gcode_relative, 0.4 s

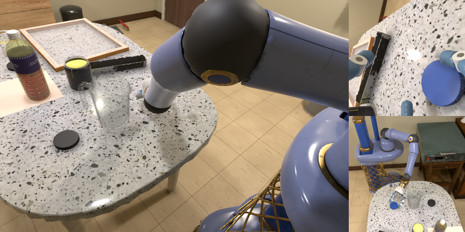R 102 -605 72, -52 -72 -45, 26 36 -89, 93, tips 0 -54 147, 47 27 146, -47 27 146. Camera 508 -92 530, -53 -51 -68, -75 66 9

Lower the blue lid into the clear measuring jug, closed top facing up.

G91 G1 X-2.1 Y-2.2 Z-1.8 A-0.1 B0.1 C-0.3 S93.3
